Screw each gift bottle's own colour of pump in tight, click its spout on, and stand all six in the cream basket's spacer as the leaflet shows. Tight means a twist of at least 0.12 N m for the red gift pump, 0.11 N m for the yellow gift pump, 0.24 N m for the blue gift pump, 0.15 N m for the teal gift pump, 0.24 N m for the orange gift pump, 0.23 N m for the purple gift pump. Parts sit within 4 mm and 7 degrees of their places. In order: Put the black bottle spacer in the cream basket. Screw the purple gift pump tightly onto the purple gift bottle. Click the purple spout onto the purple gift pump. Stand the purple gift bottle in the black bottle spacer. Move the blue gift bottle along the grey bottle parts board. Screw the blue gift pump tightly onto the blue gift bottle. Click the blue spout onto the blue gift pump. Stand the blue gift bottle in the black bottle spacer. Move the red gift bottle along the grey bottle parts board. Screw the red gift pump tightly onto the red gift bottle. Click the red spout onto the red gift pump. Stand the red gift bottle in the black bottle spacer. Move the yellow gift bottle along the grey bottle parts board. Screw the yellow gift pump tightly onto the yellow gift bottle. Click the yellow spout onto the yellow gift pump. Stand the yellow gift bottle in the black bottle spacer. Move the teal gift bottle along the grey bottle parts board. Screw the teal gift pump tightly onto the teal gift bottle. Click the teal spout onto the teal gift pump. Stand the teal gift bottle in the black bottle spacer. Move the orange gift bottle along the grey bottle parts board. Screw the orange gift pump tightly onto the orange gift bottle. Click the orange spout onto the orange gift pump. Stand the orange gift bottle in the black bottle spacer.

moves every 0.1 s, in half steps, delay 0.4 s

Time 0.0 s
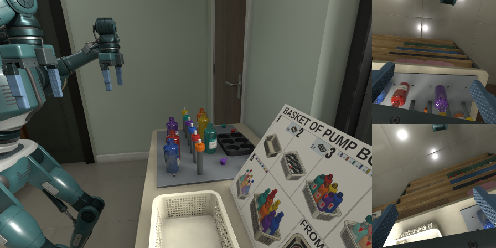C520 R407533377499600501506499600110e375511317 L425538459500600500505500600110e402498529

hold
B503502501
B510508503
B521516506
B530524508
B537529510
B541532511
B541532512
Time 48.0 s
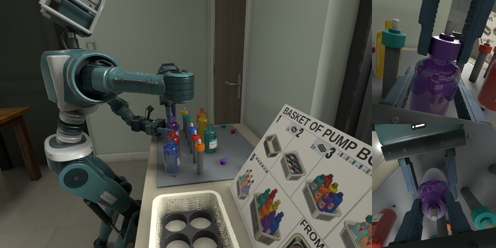C520 R478582475500600501539499592032e490530401 L482591473591500458458500409053e393586560

R500502500500522500500
R500502500500546500500
R500502500500568500500
R500502500500584500500
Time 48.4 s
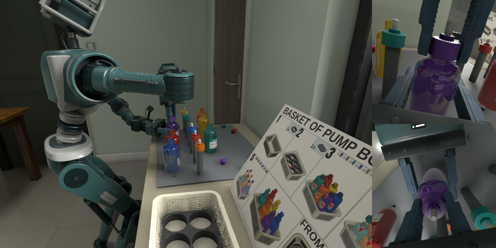C520 R478582475500600501539499592031e490530401 L482591473591500458458500409053e393586560

R500502500500592500500
R502502499500594500500e500496500
R500502500500592500500
R500504500500594500500
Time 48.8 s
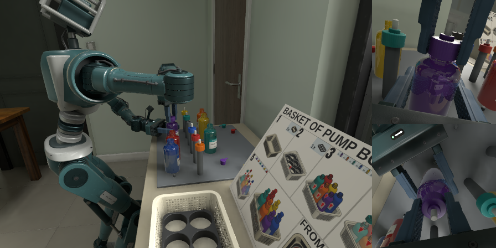C520 R478582475500600501570499572031e490531401 L482591473591500458458500409053e393586560

R500504500500594500500
R500504500500594500500
R500504500500592500500
R502504499500590500500
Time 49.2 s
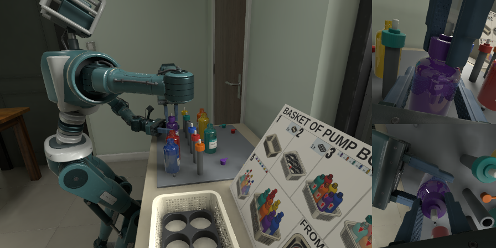C520 R478582475500600500598500519031e490531401 L482591473591500458458500409053e393586560

R502504499500576500500e499496498
R503504501500558500500
R503504501500532500500
hold
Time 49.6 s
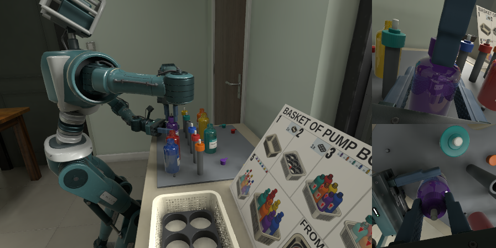C520 R477582474501600500584499446031e490532401 L482591473591500458458500409053e393586560

hold
R500504500501512497500
R500504500501528497500
R500504500500544500500
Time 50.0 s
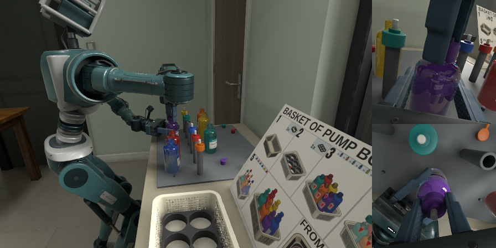C520 R477582475500600500560500420031e490531401 L482591473591500458458500409053e393586560

R500504500500554500500
R500504500500558500500
R500502500500558500500
R500502500500560500500
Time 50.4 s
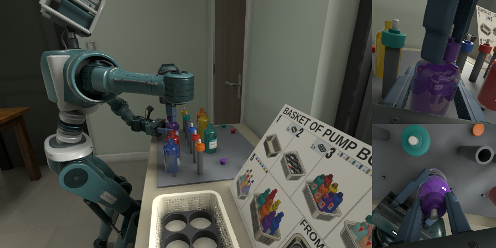C520 R477582475501600500548499412031e490531401 L482591473591500458458500409053e393586560

R501502502500560500500
R501502502500558500500e501496502
R501502502500558500500
R501502502500560500500
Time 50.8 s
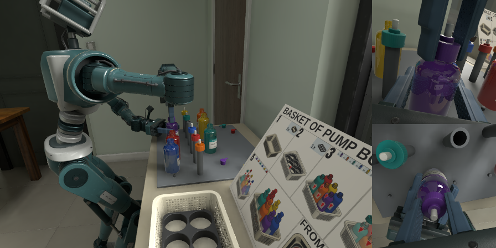C520 R477582475501600499507499400031e490532401 L482591473591500458458500409053e393586560

R502502499500560500500
R502502499500560500500
R502502499500560500500
R501502502500562500500
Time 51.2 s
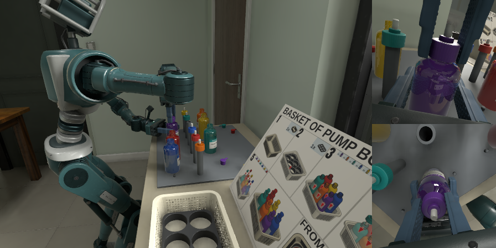C520 R477582475500600499464499407031e490531401 L482591473591500458458500409053e393586560

R501502502500560500500
R501502502502552499500
R501502502502540499500e500494500
R501502502500522500500
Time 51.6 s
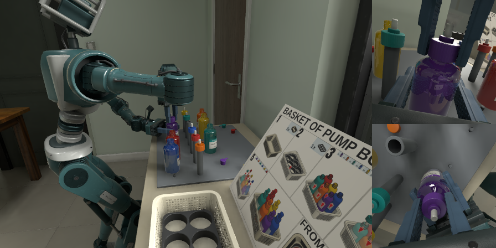C520 R477582475500600499433499426032e490532401 L481591473590500457457500410053e393585560

hold
hold
hold
R500500500500502500514
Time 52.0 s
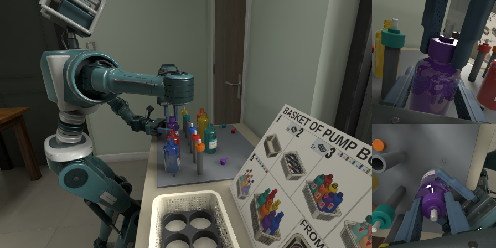C520 R477583475500600499410499456031e490532401 L481591473590500457457499410053e393586561

R500498500500502500510
hold
R500498500500498500500
R500500500500480500500
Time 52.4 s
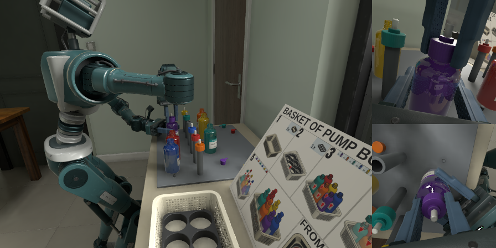C520 R477583475499600499410499457031e490531401 L481591473590500457457499410053e393586561

R500500500500458500500
R500500500500436500500
R500500500502422499500
R500500500502414499500
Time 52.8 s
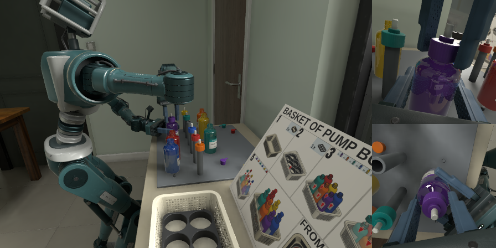C520 R477582475499600499410499456041e490531401 L481591473591500458458500409053e393586560

R500500500500412500500
R500502500500412500500e500494500
R500502500500414500500
R500500500500428500500
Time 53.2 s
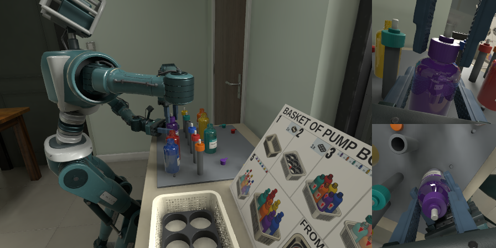C520 R477582475500600499442500418041e490532401 L481591473591500458458500409053e393586560

R500500500500446500500
R500500500500470500500
hold
hold
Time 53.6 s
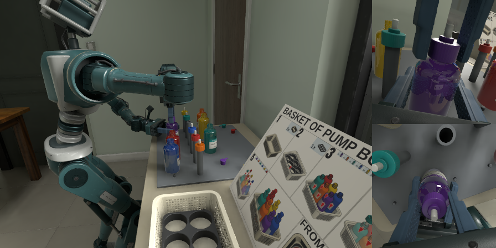C520 R477582475500600499502499400041e490531401 L481591473591500458458500409053e393586560

R500500500500500500460
hold
hold
hold
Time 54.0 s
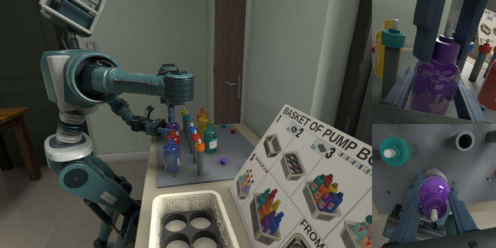C520 R477582475500600500521500402041e490531401 L481591473591500458458500409053e393586560

hold
hold
R500500500500510500500
R500500500500518500500
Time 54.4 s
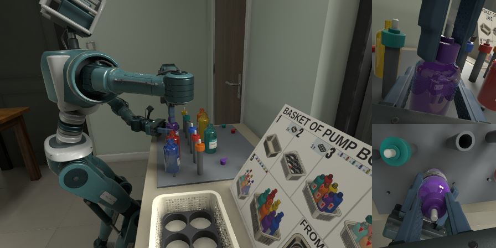C520 R477582475500600500521500402031e490531401 L481591473591500458458500409053e393586560

R500500500500530500500
R501500502500538500500
R500500500500540500500
R500500500500540500500
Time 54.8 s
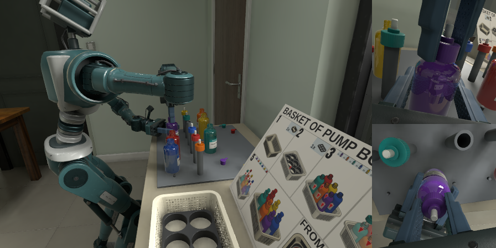C520 R477582474500600499518499402031e490531401 L481591473590500456456500410053e393586560

R500500500500542500500
R501500502500542500500
R501500502500540500500
R501500502502540499500
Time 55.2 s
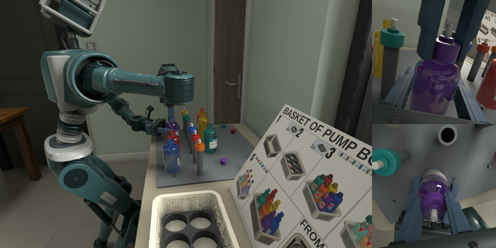C520 R477582475500600499497499400031e490532401 L481591473590500456456499410053e393586561

R500500500500534500500
R500500500500526500500
R500500500500516500500
hold
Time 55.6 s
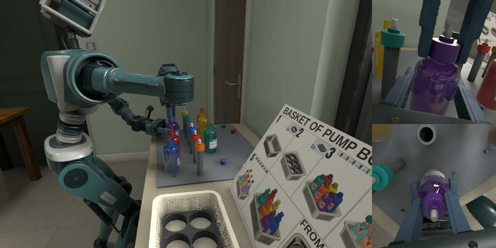C520 R477582475500600499467499406031e490532401 L481591473590500456456499410053e393586561

hold
R500500500500504500514
R500500500500504500511
hold
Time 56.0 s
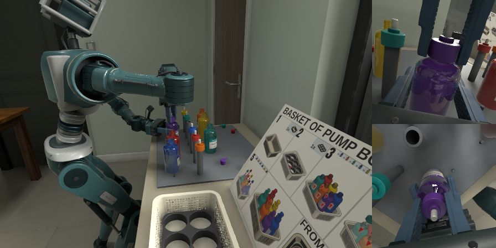C520 R477582475500600499454499411031e490532401 L481591473590500456456500410053e393586561

hold
R500500500500500500500
hold
R500498500
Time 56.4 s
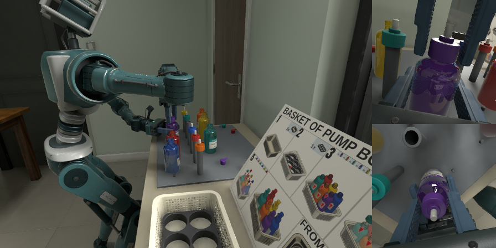C520 R477582475500600499453499412042e490532401 L482591473591500458458500409053e393586560

R500482500
R502464499e502480499
R507450492500496500500
R519444480500490500500
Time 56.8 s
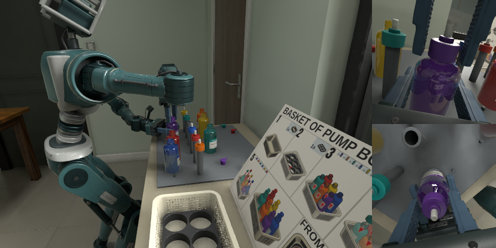C520 R477582475500600499453499412042e490532401 L482591473591500458458500409053e393586560

R539462456500480500500
R556486437500472500500
R563502429500470500500
R568504429500468500500
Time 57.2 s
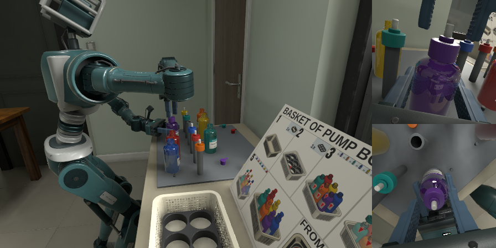C520 R478576474500600499454499411042e490529400 L482591473591500458458500409053e393586560

R568504431500468500500
R568504429499468498500
R567502427499466498500
R567500427499466498500
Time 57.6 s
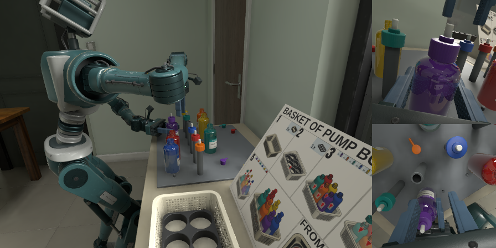C520 R490571460500600500473500404042e483527388 L481591473591500458458500409053e393586560

R569502426500468500500
R569504428498468501500
R568510431499468498500
R563520438499468498500
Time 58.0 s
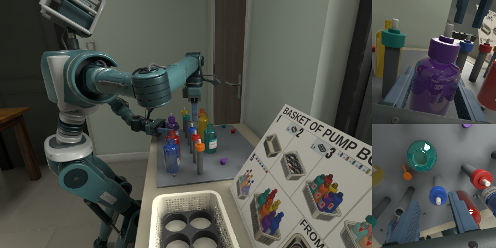C520 R504572445501600500497500400042e474527378 L481591473591500458458500409053e393586560

R554542447499470498500
R546564457499472498500
R529578472500482500500
R514580488500490500500
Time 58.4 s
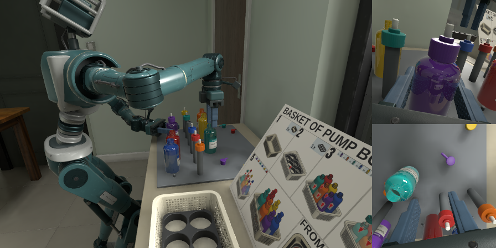C520 R519573429501600500520500402042e470526374 L481591473591500458458500409053e393586560

R504570498
R500560500
R498546501
R498532501
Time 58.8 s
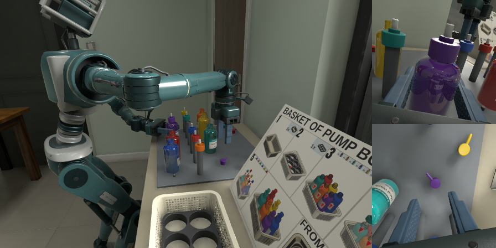C520 R527587421500600500536500407042e469527374 L481591473591500458458500409053e393586560

R500516500
hold
hold
hold
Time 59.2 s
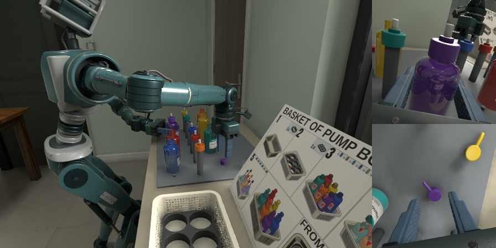C520 R527598421500600500537500407042e470529374 L481591473591500458458500409053e393586560

R498506501
R498512501
R497518499
R497520499
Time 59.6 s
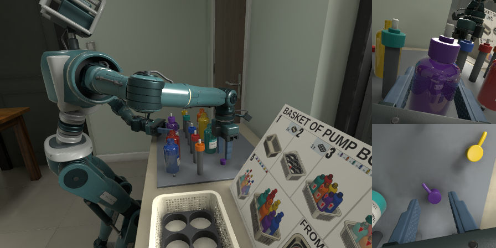C520 R527600421501600500537500407042e471529375 L481591473591500458458500409053e393586560

R497522499
R497522499
R498520496
R499516498
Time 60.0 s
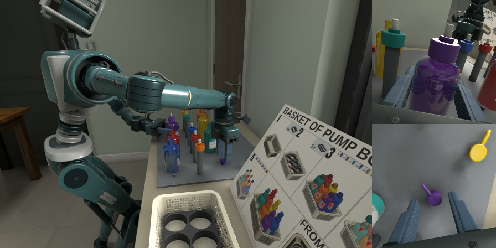C520 R527602421501600500537500407042e471529375 L481591473591500458458500409053e393586560

R500512500
R499510498
hold
hold
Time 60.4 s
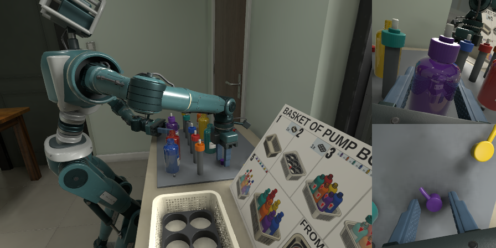C520 R526607421501600500537499407042e471530375 L481591473591500458458500409053e393586560

R499504498500500500460
R500504500500500500460
R499504498500500500460
R499504498500500500467
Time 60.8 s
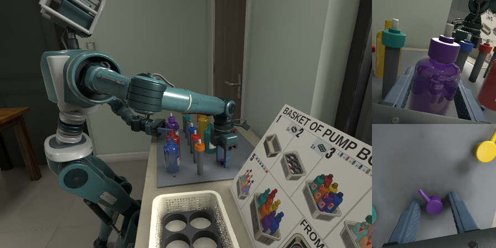C520 R526608421501600500537499407042e471530375 L481591473591500458458500409053e393586560

hold
R500504500
hold
hold
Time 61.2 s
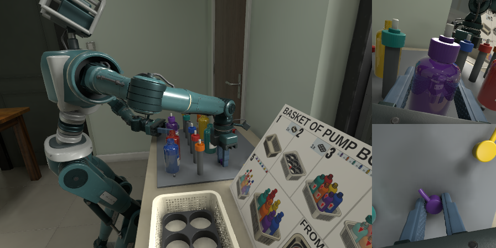C520 R526608421501600500537499407020e471530375 L481591473591500458458500409053e393586560

R500488500
R502468499
R502442499
R501426502
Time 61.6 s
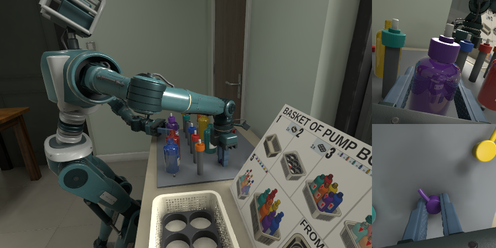C520 R526608421501600500537499407019e471530375 L481591473591500458458500409053e393586560

R501414502
R500408500
R495406507499504503500
R487410515499508503500
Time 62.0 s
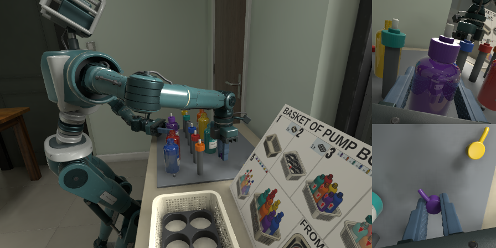C520 R526600421501600500537499407019e470529374 L482591473591500458458500409053e393586560

R473424531500518500500
R458442545500528500500
R450456552500534500500
R449468554501536502500
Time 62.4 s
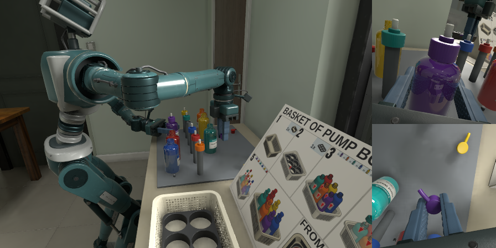C520 R526580422501600500535499406019e469527373 L482591473591500458458500409053e393586560

R449480554501536502500e512496512
R449492554500534500500
R448498557500534500500
R450500556501536502500e521498521 Le500502500
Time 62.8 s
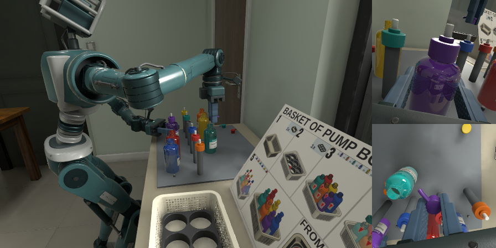C520 R517568431501600499515499401019e470526374 L482591473591500458458500409053e393586560

R450498558501536502500
R450498558500536500500
R447500555501534502500
R447498555501534502500
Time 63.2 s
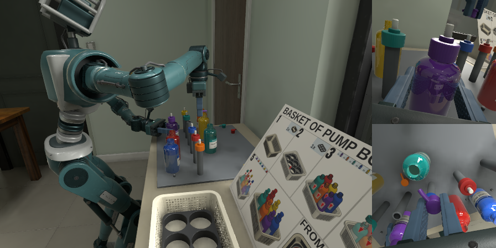C520 R506566443501600499489499401019e473526377 L482591473591500458458500409053e393586560

R449496554500534500500
R449496554500536500500e531494545 Le500502500
R452498552501534502500 Le506498504
R455500549501530502500
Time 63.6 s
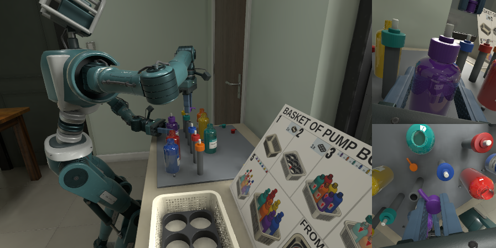C520 R495566455500600499464499407019e479526383 L482591473591500458458500409053e393586560

R459508544500524500500
R467516536500520500500
R475520526500514500500
R482518518500508500500
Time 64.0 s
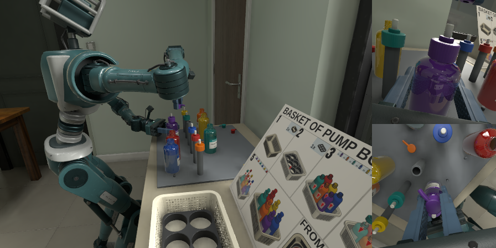C520 R484565467500600499442499418019e486525392 L482591473591500458458500409053e393586560

R491510509
hold
hold
R500502500
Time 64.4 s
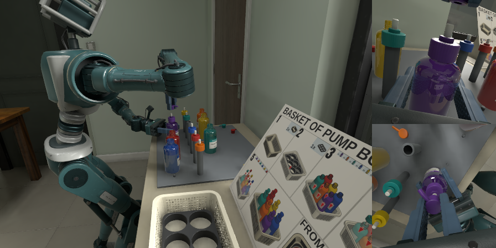C520 R478568474500600499432499427019e490526401 L482591473591500458458500409053e394585560

R500504500
R498508501
R499510503
R499510503
